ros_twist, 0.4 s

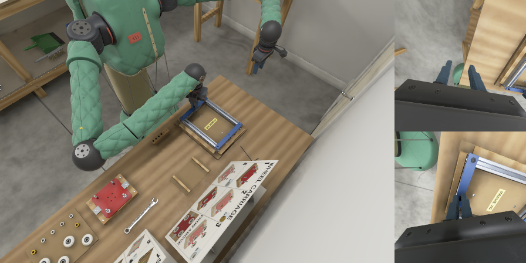R 576 -64 77, 0 0 -100, 87 49 0, 7. L 692 272 151, -1 0 -100, -1 -100 0, 40. Base. Camera 1018 -549 974, -32 37 -87, 74 67 2

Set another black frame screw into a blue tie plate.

right_twist: {linear: {x: -0.001, y: 0.002, z: -0.014}, angular: {x: 0.00, y: 0.00, z: 0.00}}
right_gripper: {position: 0.000}
left_twist: {linear: {x: 0.000, y: 0.000, z: 0.000}, angular: {x: 0.00, y: 0.00, z: 0.00}}
left_gripper: {position: 0.040}
cmd_vel: {linear: {x: 0.000, y: 0.000}, angular: {z: 0.000}}
